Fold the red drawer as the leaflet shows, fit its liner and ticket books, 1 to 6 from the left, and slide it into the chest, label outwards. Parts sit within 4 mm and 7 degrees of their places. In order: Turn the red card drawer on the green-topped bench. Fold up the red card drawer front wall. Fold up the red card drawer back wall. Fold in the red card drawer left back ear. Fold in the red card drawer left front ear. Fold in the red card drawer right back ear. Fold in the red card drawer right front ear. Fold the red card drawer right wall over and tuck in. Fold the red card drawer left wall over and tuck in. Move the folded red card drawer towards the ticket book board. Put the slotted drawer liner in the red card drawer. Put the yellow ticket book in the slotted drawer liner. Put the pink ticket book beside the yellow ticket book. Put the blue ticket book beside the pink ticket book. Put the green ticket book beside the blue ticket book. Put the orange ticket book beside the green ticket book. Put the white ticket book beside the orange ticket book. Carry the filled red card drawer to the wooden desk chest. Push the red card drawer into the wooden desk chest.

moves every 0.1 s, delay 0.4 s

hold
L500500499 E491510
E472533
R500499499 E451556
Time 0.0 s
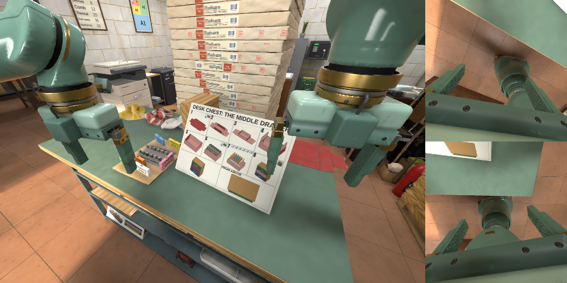C533 R546549300500600499598500480110e608501265 L450556314500600501598500479110e386519285 E513533

R500499499 E443566
E455552
L500499500
hold
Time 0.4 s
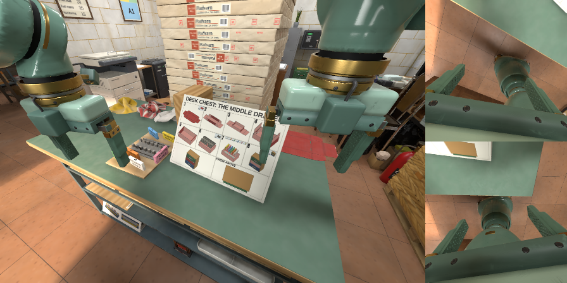C540 R539547304500600499599500489110e604499275 L443554309500600500599500488110e382517274 E507540

hold
hold
hold
hold
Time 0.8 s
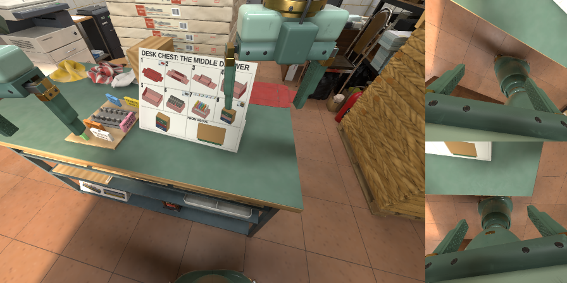C550 R527544310500600499600500504110e596496292 L431551301500600500600500504110e377514257 E498550

hold
R500497499 L500497499
R500490498e500493498 L500490498e501489496
R500483498501500500500e500486496 L500483498501500500500e502480495
R500476497e499480495 L501476498e502476495
R500473498e498477493 L500473498e503474496
R500475500e498477493 L500475500e503474496
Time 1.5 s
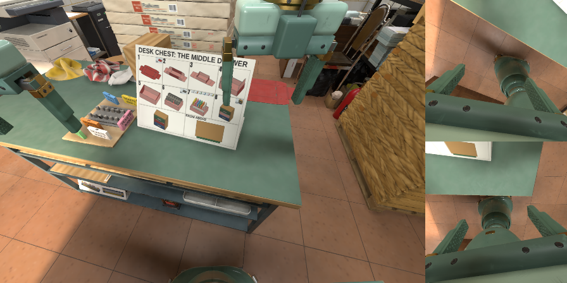C550 R527543310500600499600500505110e596496292 L431550301500600500600500504110e377513256 E498550

R500479500e499480495 L500479500e502477496
R500479500e499480495 L500479500e502477496
R500479500e499480495 L500480499e502477497
R501479500e499479495 L500479499e502477497
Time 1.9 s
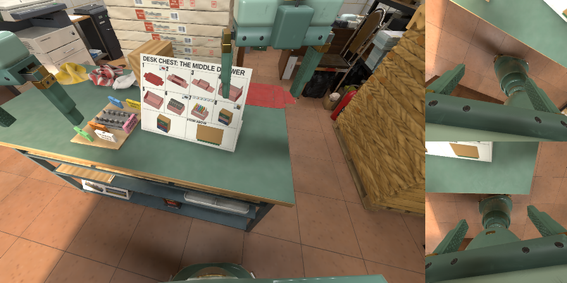C550 R527542314500600500600500505110e595496294 L431549305500600501600500504110e378512259 E498550

R501479500e499478494 L500478500e502476497
R500479500e498478495 L500478501e503476497
R500482500e498481497 L500482501500500500500e502478498
R500488501e499485499 L500488500e501482498
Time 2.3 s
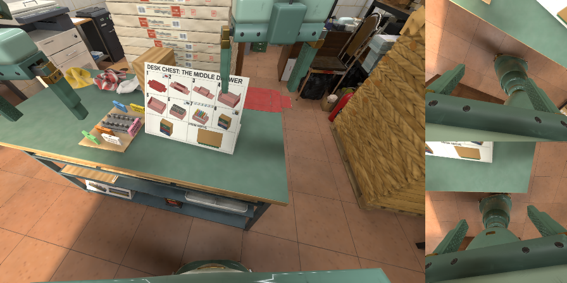C550 R527542318500600500600500505110e594496295 L431549308500600501600500504110e379511261 E498550

R500494501499500500500e499492500 L500495500
R500499500
hold
L501498500500500500500
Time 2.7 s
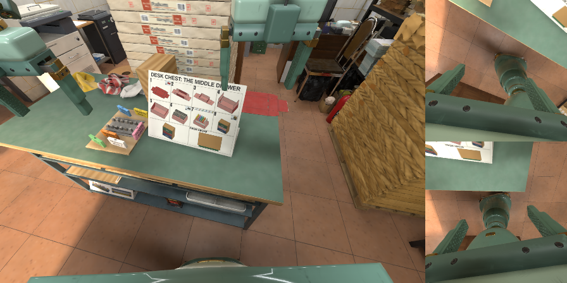C550 R527544322500600500600500505110e594497297 L431551312500600501600500504110e380511263 E498550

hold
hold
B499497502
B498492507
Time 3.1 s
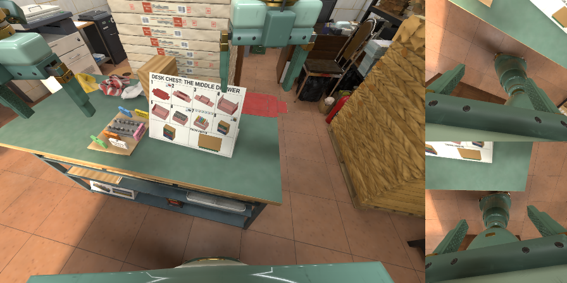C550 R527545322500600499600500505110e593498297 L431551312500600501600500504110e380511263 E498550

L501499499 B497485513
B496478518
B495473523
B494468528
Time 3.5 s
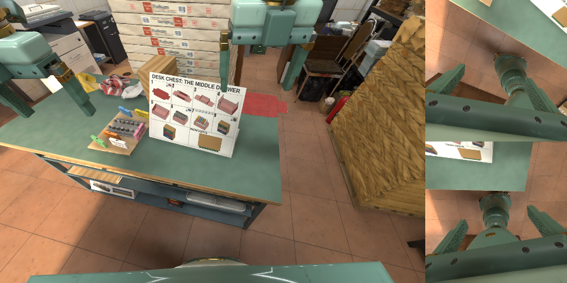C550 R527544322501600499600499505110e594498297 L431551312500600501600500504110e380511263 E498550

B493462533
B492457536
B492453539
B492451541
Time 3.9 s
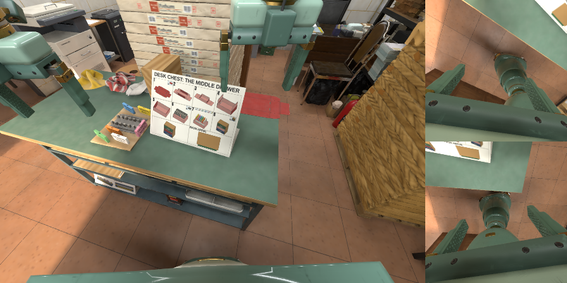C550 R527544322500600499600500505110e594498297 L431551312500600501600500504110e380511263 E498550

B491447544
B491447545
B491446546
B490445546
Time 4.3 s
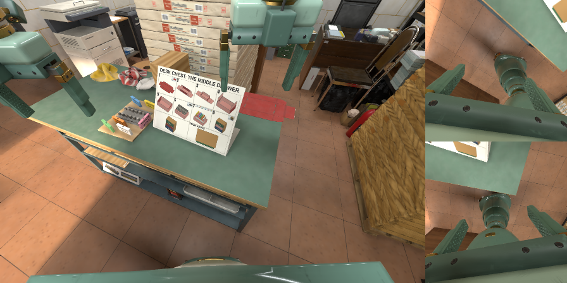C550 R527544322500600499600500505110e593498297 L431551312500600501600500504110e380511263 E498550

B490446545
B491448544
B492450542
B492453539
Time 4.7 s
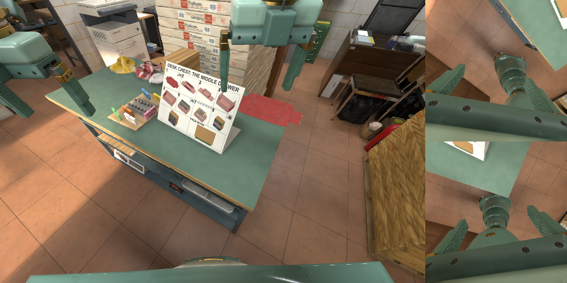C550 R527544322500600499600500505110e593497297 L431551312500600501600500504110e380511263 E498550

B492458535
B493462532
B494466528
B495473523
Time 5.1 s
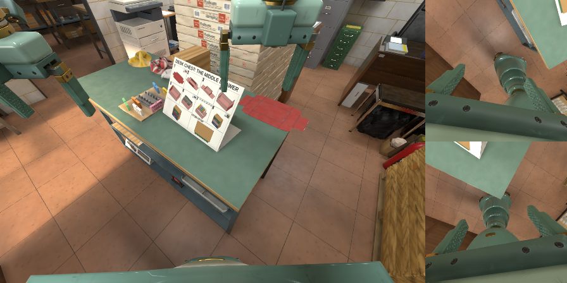C550 R527544322500600499600500505110e593498297 L431551312500600501600500504110e379511263 E498550

B496478519
B497485513
B498492507
hold
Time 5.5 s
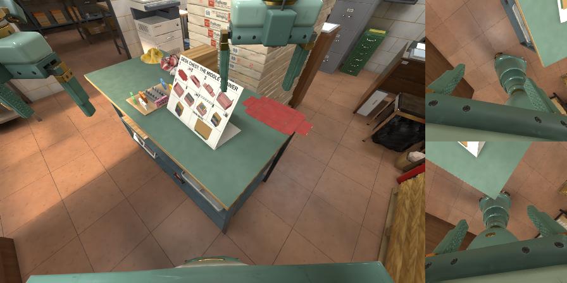C550 R527544322500600499600500505110e593498297 L431551312500600501600500504110e379511263 E498550

hold
hold
hold
hold
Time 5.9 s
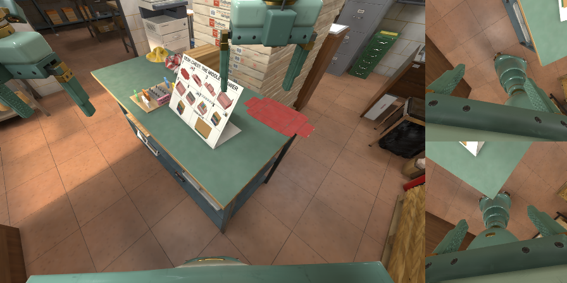C550 R527544322500600499600500505110e593498297 L431551312500600501600500504110e379511263 E498550

hold
B500497502
B500493505
B500490508
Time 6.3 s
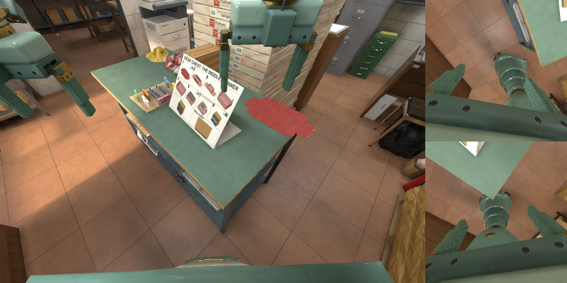C550 R527544322500600499600500505110e593498297 L431551312500600501600500504110e380511263 E498550

B501486511
B501482513
B501478516
B501474519
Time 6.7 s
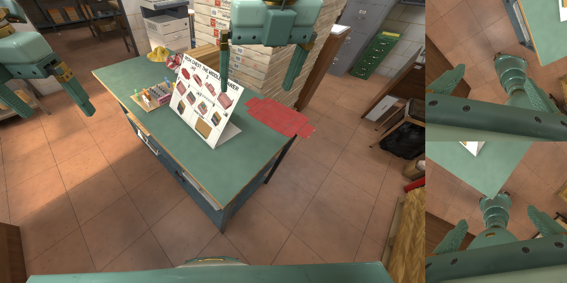C550 R527544322500600499600500505110e593497297 L431551312500600501600500504110e380511263 E498550

B501470522
B501468524
B502465526
B502461529
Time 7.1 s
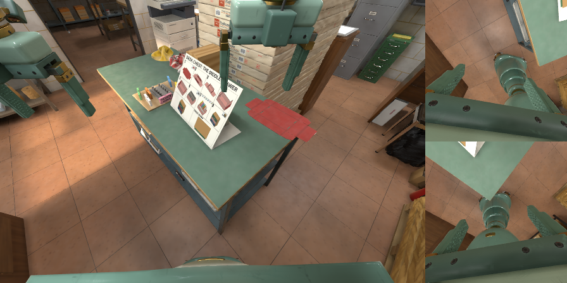C550 R527544322501600499600500505110e594497297 L431551312500600501600500504110e380511263 E498550

B502457531
B503454533
B503452535
B503450538
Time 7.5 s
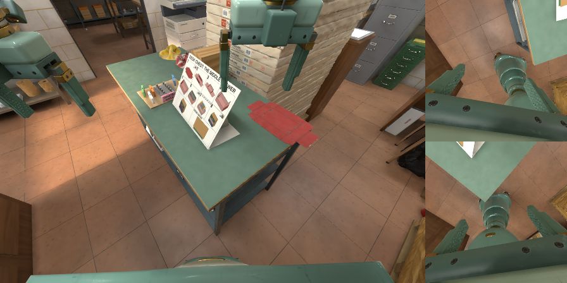C550 R527544322501600499600500505110e594497297 L431551312500600501600500504110e380511263 E498550

B503448539
B503445541
B503443542
B504440544
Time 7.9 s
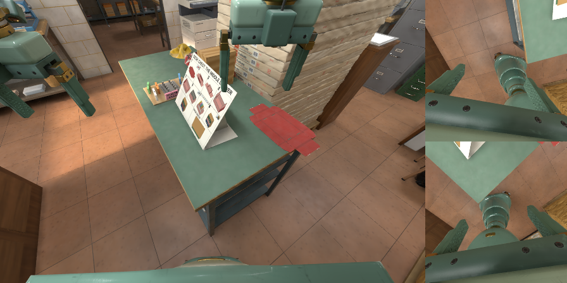C550 R527544322500600499600500505110e593497297 L431551312500600501600500504110e380511263 E498550

B504440544
B504438546
B504436547
B504436547
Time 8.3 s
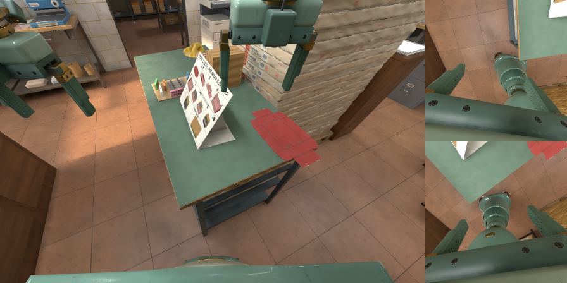C550 R527544322500600499600500505110e593498297 L431551312500600501600500504110e380511263 E498550

B505435548
B505434549
B505434549
B504435548
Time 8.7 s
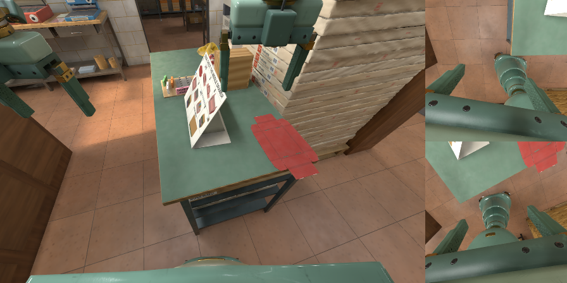C550 R527544322500600499600500505110e593498297 L431551312500600501600500504110e380511263 E498550

B504435548
B505434548
B505435548
B504437547
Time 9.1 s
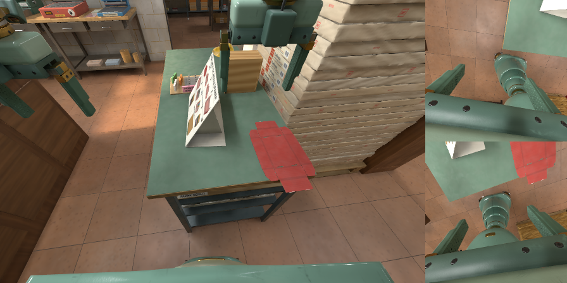C550 R527544322500600499600500505110e593498297 L431551312500600501600500504110e379511263 E498550

B504437547
B504438545
B504440544
B504442543
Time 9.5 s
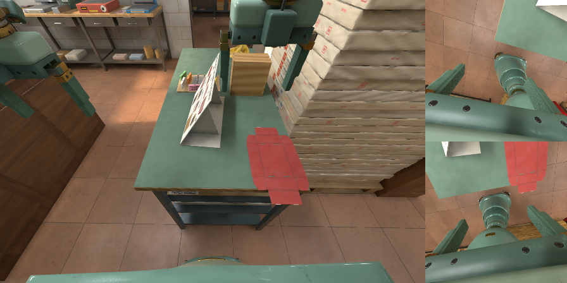C550 R527544322500600499600500505110e593497297 L431551312500600501600500504110e379511263 E498550

B503444542
B503446540
B503449537
B503451536
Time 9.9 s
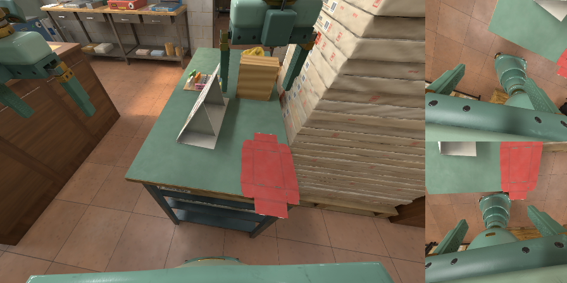C550 R527544322500600499600500505110e593498297 L431551312500600501600500504110e379511263 E498550

B503453535
B502456532
B502459530
B502462528
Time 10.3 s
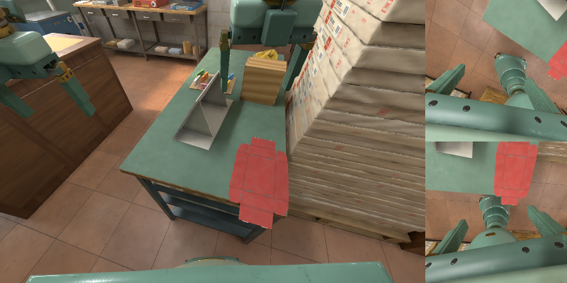C550 R527544322500600499600500505110e593498297 L431551312500600501600500504110e380511263 E498550

B502466525
B502469523
B501473520
B501476518
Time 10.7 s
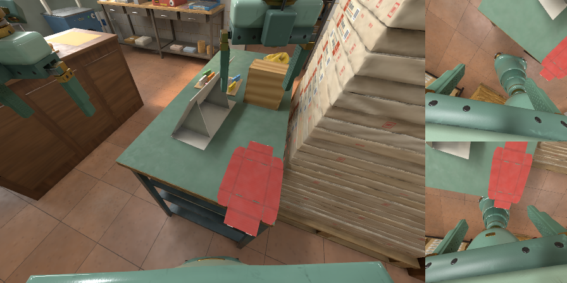C550 R527544322500600499600500505110e593498297 L431551312500600501600500504110e379511263 E498550

B501480515
B500484512
B500488509
B500492506
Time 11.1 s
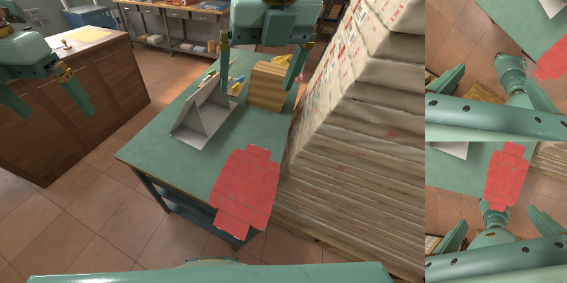C550 R527544322500600499600500505110e593498297 L431551312500600501600500504110e379511263 E498550

B500495503
hold
hold
hold
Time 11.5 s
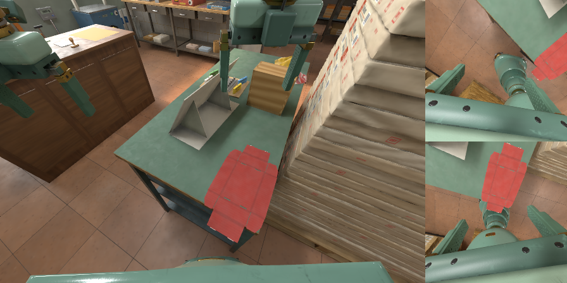C550 R527544322500600499600500505110e593498297 L431551312500600501600500504110e379511263 E498550

hold
R500500499
R498501498499500502500
R494501496498500504500
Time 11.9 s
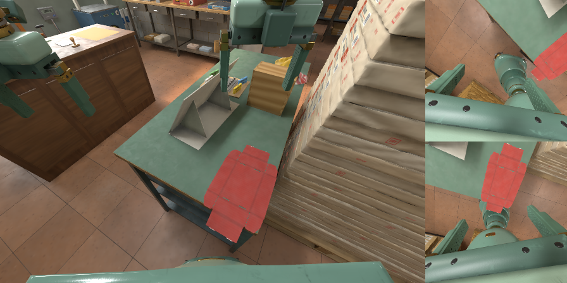C550 R527544322500600499600500505110e593498297 L431551312500600501600500504110e380511263 E498550

R490502495497501505500e500502501
R487503493495502507500e500502501
R484502490493502509500e502506503
R481502488492503512500e503508504
R478501487491504514500e504509504
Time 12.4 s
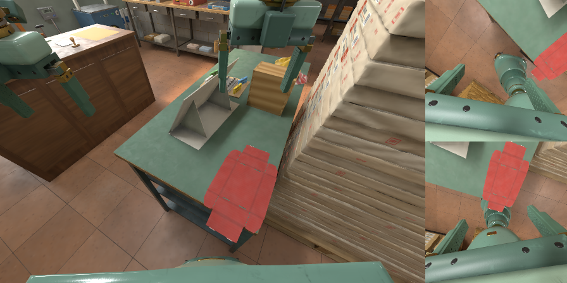C550 R525545321496600497600504504110e593499298 L431551312500600501600500504110e380511263 E498550

R474498485489505515500e504511505
R471494483486506517500e503511505
R468490482483508519500e505513505
R467485482481511520500e504515506
